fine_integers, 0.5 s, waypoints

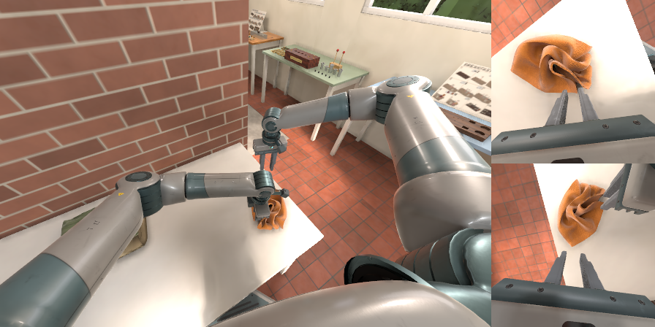R 602 -281 961, 0 0 -100, 11 99 0, 34. L 447 -181 863, 9 -1 -100, -98 15 -9, 27. Base. Head -18 48. Camera 132 -27 1580, 63 -21 -75, -31 -95 0
60210,-28086,96059,-1772,-31352,-16,3417,44696,-18111,86313,-20085,23379,-1027,2677,0,0,0,-3139,8363

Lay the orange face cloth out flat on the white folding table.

60211,-28090,96068,-1773,-31353,-13,3417,45060,-18348,81590,-20109,23379,-971,3003,-4,-13,-3,-3125,8361
